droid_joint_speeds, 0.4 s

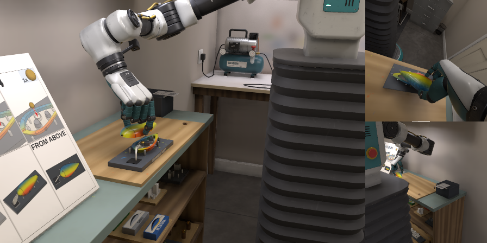R joints 1 65 92 95 -85 -67, 357 -467 84, -14 -7 -99, 34 93 -11, 26, tips 15 18 124, 15 74 125, 7 45 63, -10 43 56, -22 42 51. Torso joints 422. Base. Camera 1162 -167 352, -93 -22 -28, -24 97 3

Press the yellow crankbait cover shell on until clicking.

[0.16, -0.25, -0.22, 0.00, -0.43, -0.64, 0.88, 0.000, 0.000, 0.000, 0.000, 0.000, 0.000, 0.000, 0.000, 0.000, 0.000, 0.000, 0.000, 0.000, 0.000, 0.000, 0.000, 0.000, 0.000, 0.000]
